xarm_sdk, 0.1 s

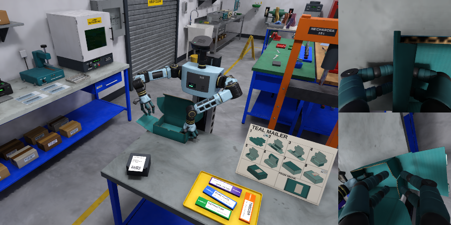R 545 -174 142, 2 43 -90, -27 -87 -42, 22, tips 19 -19 131, 19 19 131, -19 19 131, -19 -19 131. L 500 127 2, 0 -1 -100, 6 -100 1, 5, tips 19 13 106, 19 -8 103, -19 -8 103, -19 12 105. Base. Camera 1651 610 950, -75 -42 -51, -50 86 2
right.set_servo_cartesian([545.0, -174.2, 142.0, -155.3, 5.5, -15.0])
right.set_gripper_position(170)
right.move_thumb(18.8, -19.2, 130.7)
right.move_index(18.6, 19.4, 131.1)
right.move_middle(-18.6, 19.1, 131.0)
right.move_ring(-18.6, -18.8, 131.2)
left.set_servo_cartesian([500.5, 126.7, 2.2, 179.7, -0.1, 3.6])
left.set_gripper_position(40)
left.move_thumb(18.7, 13.3, 106.1)
left.move_index(18.6, -8.2, 103.4)
left.move_middle(-18.6, -8.5, 103.3)
left.move_ring(-18.6, 12.1, 104.6)
base.move(0.0, 0.0, 0.0)

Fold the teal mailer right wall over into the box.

right.set_servo_cartesian([532.2, -197.1, 134.7, -150.0, 5.0, -11.5])
right.set_gripper_position(107)
right.move_thumb(18.8, -15.2, 130.7)
right.move_index(18.6, 14.4, 131.1)
right.move_middle(-18.6, 14.1, 131.0)
right.move_ring(-18.6, -13.8, 131.2)
left.set_servo_cartesian([500.5, 126.2, -3.7, 180.0, -0.1, 3.5])
left.set_gripper_position(17)
left.move_thumb(18.7, 11.5, 104.5)
left.move_index(18.6, -5.6, 102.9)
left.move_middle(-18.6, -5.9, 103.1)
left.move_ring(-18.6, 8.3, 103.5)
base.move(-0.1, 0.0, 0.0)
